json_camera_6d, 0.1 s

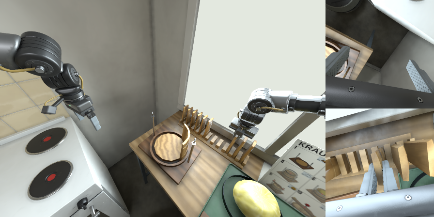R 430 161 629, 18 65 74, 69 45 -57, 12. L -325 59 477, 0 79 62, -87 -31 39, 110. Base. Camera 684, 0 -79 -62
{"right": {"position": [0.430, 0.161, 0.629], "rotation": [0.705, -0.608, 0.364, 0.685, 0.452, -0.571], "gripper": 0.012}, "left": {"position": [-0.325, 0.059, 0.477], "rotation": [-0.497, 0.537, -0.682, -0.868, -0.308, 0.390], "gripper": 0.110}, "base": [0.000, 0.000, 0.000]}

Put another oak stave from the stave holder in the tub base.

{"right": {"position": [0.430, 0.160, 0.628], "rotation": [0.705, -0.608, 0.365, 0.686, 0.452, -0.571], "gripper": 0.000}, "left": {"position": [-0.325, 0.059, 0.477], "rotation": [-0.497, 0.537, -0.682, -0.868, -0.308, 0.390], "gripper": 0.110}, "base": [0.000, 0.000, 0.000]}
